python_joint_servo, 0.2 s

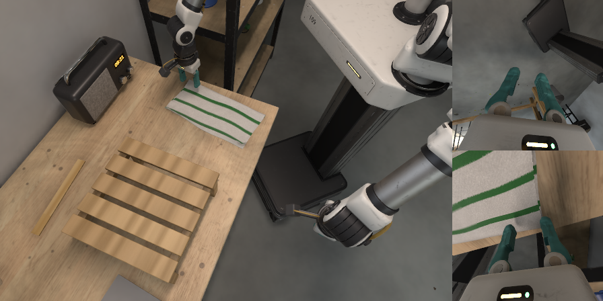R joints 17 66 15 84 -21 34 -30, 504 -215 50, -3 4 -100, 61 -79 -5, 40. L joints 49 52 19 100 -19 49 -72, 362 367 115, -25 -19 -95, -75 -58 31, 26. Torso joints 859. Camera 658 425 771, -20 -42 -88, -92 38 3
right.servo_j([0.301, 1.152, 0.266, 1.471, -0.375, 0.601, -0.522])
right.gripper.move(0.040)
left.servo_j([0.859, 0.914, 0.340, 1.751, -0.333, 0.857, -1.253])
left.gripper.move(0.026)
torso.move(0.859)

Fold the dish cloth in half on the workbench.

right.servo_j([0.298, 1.225, 0.309, 1.279, -0.346, 0.738, -0.569])
